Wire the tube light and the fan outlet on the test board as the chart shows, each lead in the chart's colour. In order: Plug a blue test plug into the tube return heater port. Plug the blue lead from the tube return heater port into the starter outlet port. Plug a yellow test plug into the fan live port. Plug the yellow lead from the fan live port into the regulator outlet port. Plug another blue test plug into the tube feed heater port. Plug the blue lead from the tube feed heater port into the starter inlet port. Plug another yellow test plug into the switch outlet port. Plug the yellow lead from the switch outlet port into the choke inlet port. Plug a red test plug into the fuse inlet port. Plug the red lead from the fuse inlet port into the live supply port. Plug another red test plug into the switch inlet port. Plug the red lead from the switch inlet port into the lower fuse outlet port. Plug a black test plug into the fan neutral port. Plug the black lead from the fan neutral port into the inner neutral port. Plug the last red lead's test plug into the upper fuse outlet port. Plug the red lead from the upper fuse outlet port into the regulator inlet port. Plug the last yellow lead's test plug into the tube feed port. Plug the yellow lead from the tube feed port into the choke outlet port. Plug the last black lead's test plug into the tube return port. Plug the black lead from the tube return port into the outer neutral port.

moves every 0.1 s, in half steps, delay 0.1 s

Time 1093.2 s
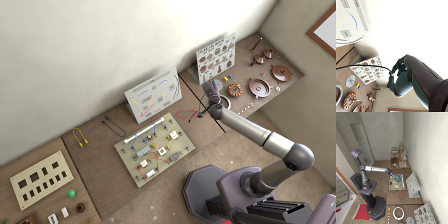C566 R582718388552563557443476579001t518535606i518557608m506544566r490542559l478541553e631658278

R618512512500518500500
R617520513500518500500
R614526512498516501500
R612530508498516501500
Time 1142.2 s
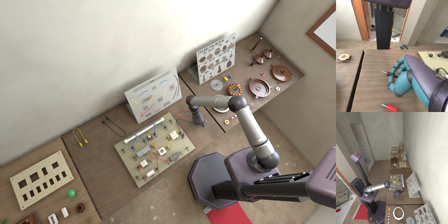C566 R591821373545589507516500401001t518535606i519556608m506545563r490543556l478542551e611713360

R553418521499510507500
R562410528499512509500
R568410532498512510500
R575416533498514512500
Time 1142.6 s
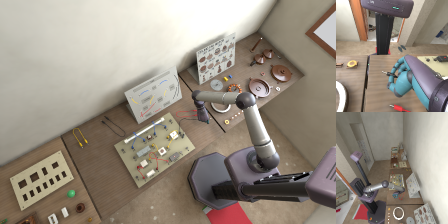C566 R599808377541591505511500401001t518535606i519556608m506545563r490543556l478542551e622701360

R580422535498514512500
R588428538498514512500
R592434543500514511500
R597440548500514511500e566462491
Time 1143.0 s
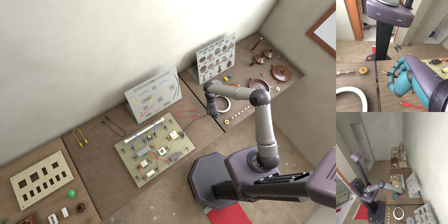C566 R612796383535594501503500400001t518535606i519556608m506545563r490543556l478542551e635691359

R597446550500514511500
R599450549500514511500
R601454548501514513500
R603456547502514514500
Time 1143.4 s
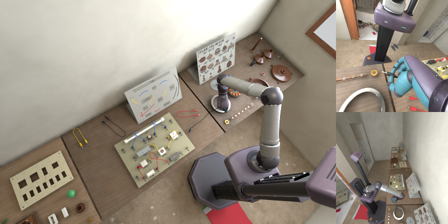C566 R628787391529596498495500400001t518535606i519556608m506545563r490543556l478542551e646686357

R601458544501514517500
R587466535503514523500
R562476519504512529500
R517490484506510534500
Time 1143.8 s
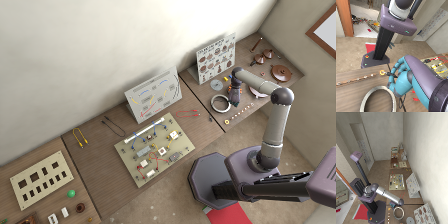C566 R642781397520598497488500401001t518535606i519556608m506545563r490543556l478542551e654684357

R474502450506508534500
R444510424505504533500
R431514414504504531500t501507497
R426514414504502529500t501508496i501493496e504466459
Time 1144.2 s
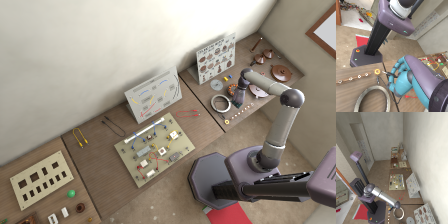C566 R639781391499600500483500402001t518535606i519556608m506545563r490543556l478542551e662677350

R424516415506502528500t501510495i502491495
R420516419506502530500t501511495i502490494
R416516425505502533500t502512494i503489493
R413516433506500534500t502514493i503488492
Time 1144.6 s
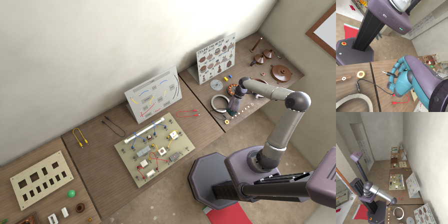C566 R625784377482598504481500402000t518535606i519556608m506545563r490543556l478542551e662673344

R411518440507500536500i503488492e539508505
R409520445507498536500i503487492e563524521
R408520448506498539500e582544539
R404522450507498541500e585562551
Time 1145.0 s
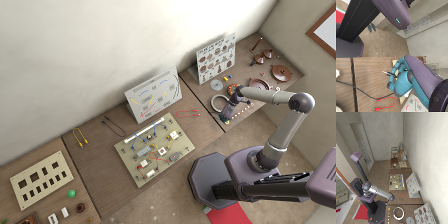C566 R609787368464593507482500402000t518535606i519556608m506545563r490543556l478542551e670676346

R402522448507498541500e587580561
R399522452507498541500e582600569
R397522453507496541500e574622577
R399524456507498541500e562642580
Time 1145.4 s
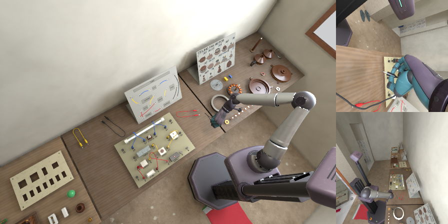C566 R592791360444582509483500401000t518535606i519556608m506545563r490543556l478542551e682690357

R398526459507498541500e549658579
R399530463506500539500e531670574
R397532468506500539500e515678565
R393532478506500539500e497686554
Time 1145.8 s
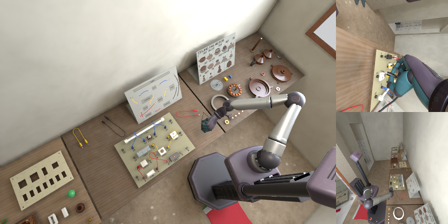C566 R574795353427568511485500401000t518535606i519556608m506545563r490543556l478542551e689716369

R391532490505500537500e481690543
R392536496506500534500e469692529
R398542500504500531500
R416554497503502523500e454646504
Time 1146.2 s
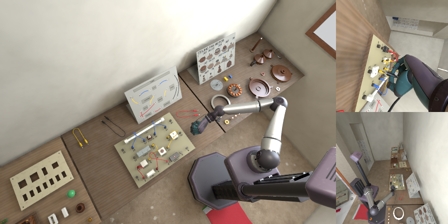C566 R558799352416553513485500401000t518535606i519556608m506545563r490543556l478542551e686739375

R437556494504502514500e459616496
R461554491
R480546489501500502500
R492528492
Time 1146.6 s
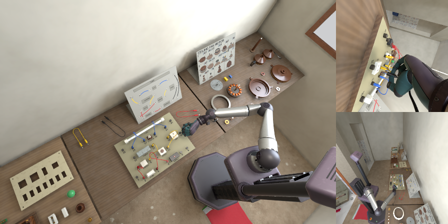C566 R545809351411544514484500401000t518535606i519556608m506545563r490543556l478542551e678763375

Rt501510495i502490495l500500499
Rt500506497i501493497
hold
Rt500507497
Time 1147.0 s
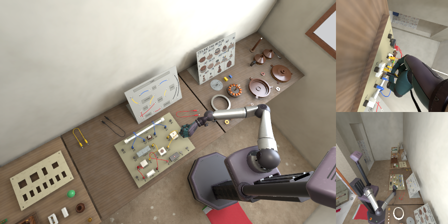C566 R544812350411544514485500401000t518535606i519556608m506545563r490543556l478542551e678764375

hold
R500500500
R500502500
R500504500
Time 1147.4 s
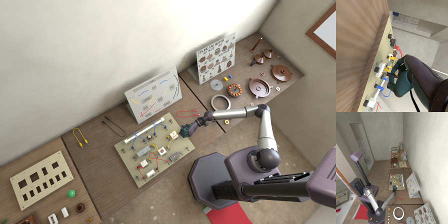C566 R544812350411544514485500401000t517535606i519555608m506545563r490543556l478542550e678764375

R502506499
R501508497
R503508497
R503508497
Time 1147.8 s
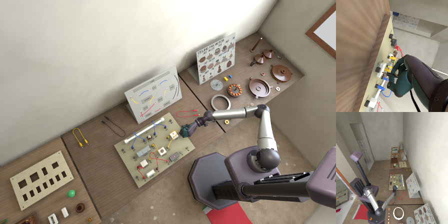C566 R544813351411544514485500401000t517535606i519555608m506545563r490543556l478542550e677765374

R502506499
R502506499
R502506499
R501506497
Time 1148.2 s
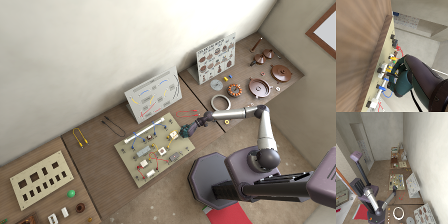C566 R544814351411544514485500401000t517535606i519555608m506545563r490543556l478542550e678766374

R501506497
R502508499
R502508499
R502508499
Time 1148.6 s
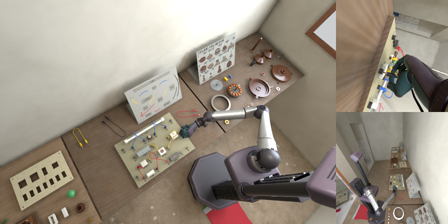C566 R544816350411544514485500401000t517535606i519556608m506545563r490543556l478542550e677767374

R502508499t501508496i501492495e502516495
R500508500t502509496i502491495
Rt502511495i502490494
Rt502512494i503488493
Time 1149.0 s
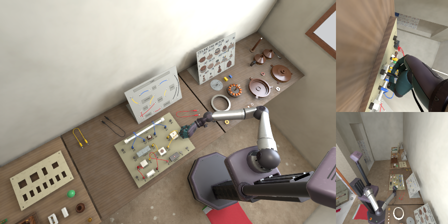C566 R544817350411544514485500401000t517535606i519556608m506545563r490543556l478542550e678769373

Rt502513493i503487492
Rt502515492i503486491
hold
hold
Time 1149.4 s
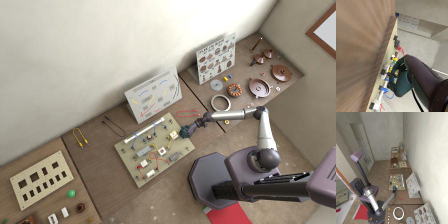C566 R544817350411544514485500401000t517535606i519556608m506545563r490543556l478542550e678769373

Rt503518489i504483488
Rt503519488i504482487
R502502499
R502504499
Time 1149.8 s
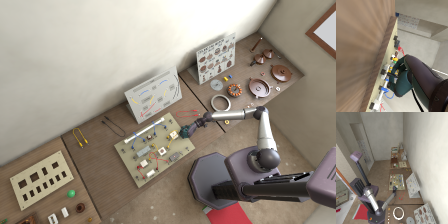C566 R544817350411544514485500401000t517535606i519556608m506545563r490543556l478542550e678769373

R502506499
R502508499
R502508499
R502508499
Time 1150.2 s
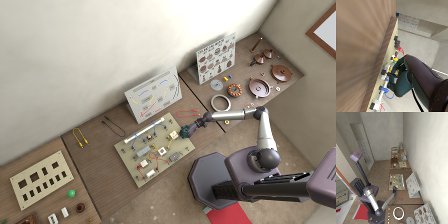C566 R544818350411544514485500401000t517536606i519556608m506545563r490543556l478542550e678770373

R502508499
R500510500
R500510500
R499510498
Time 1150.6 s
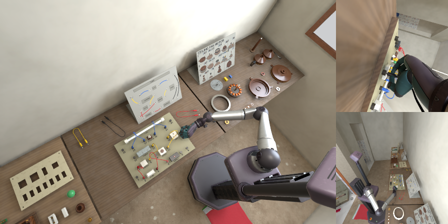C566 R544818350411544514485500401000t516536606i519556608m506545563r490543556l478542550e678770373

R499512498
R501510497
R502510499
R500510500
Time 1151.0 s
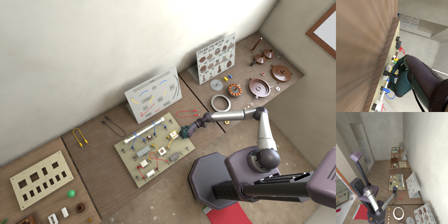C566 R544819350411544514485500401000t516536606i519556608m506545563r490543556l478542550e678771373

R500512500
R500514500
hold
R499500498
hold
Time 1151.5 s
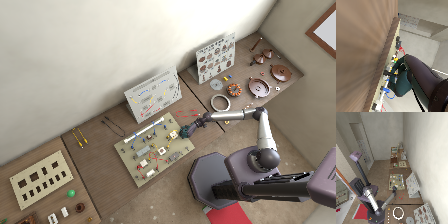C566 R544819350411544514485500401000t515536606i519556608m506545563r490543556l478542550e678771373

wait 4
R501498497
hold
hold
hold
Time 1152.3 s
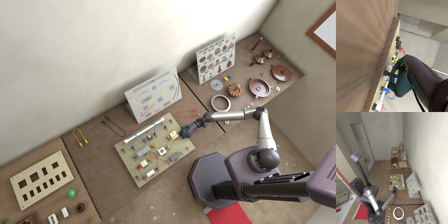C566 R544819350411544514485500401000t516536606i519556608m506545563r490543556l478542550e678771373

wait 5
Rt502513493i503487492
Rt501503499i501497499
R500500500t500498500i500501500
Rt500496500i500504500
Rt500494501i499509500m500500501r500500501l500500501
R500500500t500492500i498510499m500499505r500499502l500498504
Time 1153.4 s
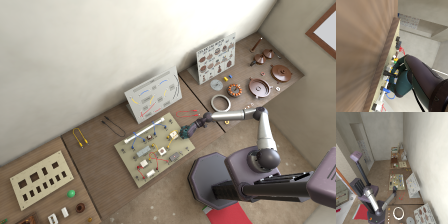C566 R544819350411544514485500401006t516531606i518560608m506545563r490543556l478542551e678771373

Rt501496500i499507499m500500506r500498506l501497504
Rt501500500i500502500m500500506r500499504l501499503
Rt501502500i500499500m500500506l501500502
R502496499m500499505r500500502l500500502
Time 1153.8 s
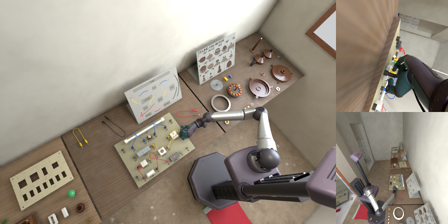C566 R544819350411544514485500401012t517528607i518566608m506544570r490541561l479540555e678771373

R504494498m500499504
R506492498r500500502l500500502
R515488496r500500502
R533484495r500500502l500500502
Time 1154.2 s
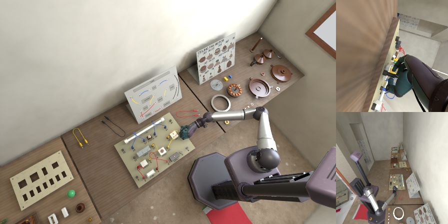C566 R545818350411544514485500401010t517529606i517565608m506543574r490541563l478540557e678770373

R551478493r500500502
R565468490
R571462489r500499502l501500501
R573460488r500499501
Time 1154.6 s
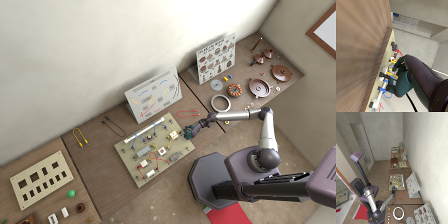C566 R554814349411544514484500401010t517529606i517565608m506543574r490541565l478539559e688766371

R567464489
R544476492
hold
hold
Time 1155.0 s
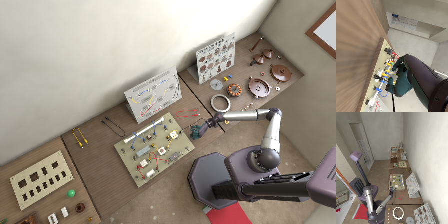C566 R563809348411544514485500401010t517529606i517565608m506543574r490540566l479539559e696763368

R502498499
hold
hold
R508488499500498496500
R520472500500496489500
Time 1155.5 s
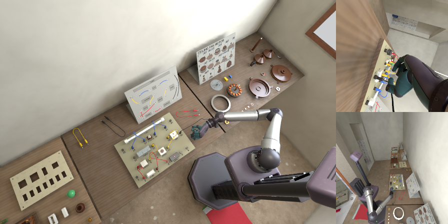C566 R563809348411544514485500401010t517529606i517565608m506543574r490540566l479539559e697762368

R536448502497494477500
R552428504497492468500
R560422507496488460500
R563430510497486458500
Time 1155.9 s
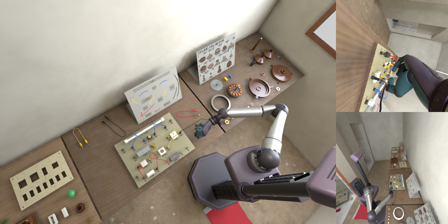C566 R571800349419558509489500401010t517529606i517565608m506543574r490540566l479539559e698743370

R561450515496484456500
R561470520496484456500
R559486525499484457500
R558492528499482457500
